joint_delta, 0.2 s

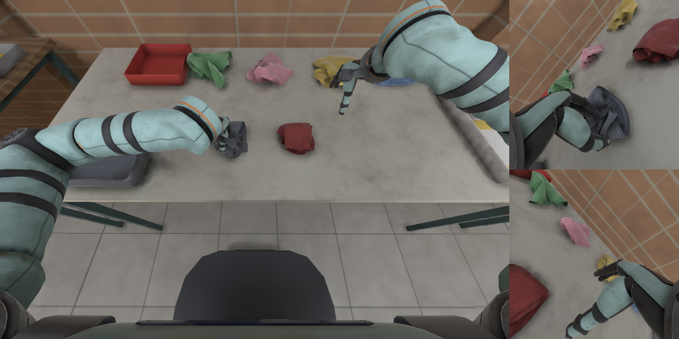R joints 73 68 -43 114 89 -101 89, 569 -220 131, 0 0 -100, 100 0 0, 81, tips 13 -10 103, 18 89 104, 3 90 105. L joints 74 48 -57 128 82 -121 124, 477 81 55, 0 0 -100, -100 5 0, 35, tips 12 -16 104, 18 -63 106, 4 -63 105. Torso joints 155. Base. Head 0 49. Camera 194 -1 445, 46 0 -89, 0 -100 0

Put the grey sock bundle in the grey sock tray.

Rt500500500i500500500m500500500 L504508499519513492512503t501502500i500498500m500498500 B500500500
